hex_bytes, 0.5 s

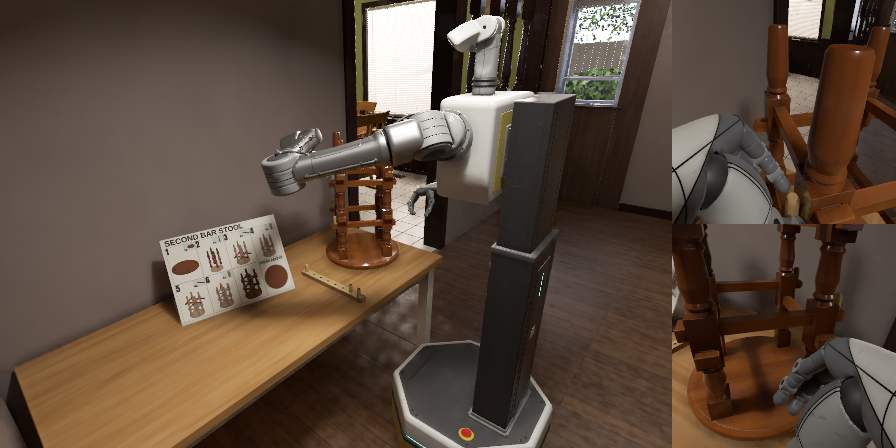R 332 621 1566, -27 86 -43, -85 0 53, 44, tips 14 21 134, 25 81 136, 6 81 135, -12 81 131. L -36 418 1478, 59 81 7, 8 3 -100, 14, tips 15 -30 134, 16 -72 135, 7 -47 77, -11 -44 71. Base. Camera 1411, -2 39 92, 100 4 0

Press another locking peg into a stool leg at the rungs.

80080080080080080093480080080080080080080080080080080080072C84666A8747FC760DFC8008008008008008007F47FE816800800800800800800
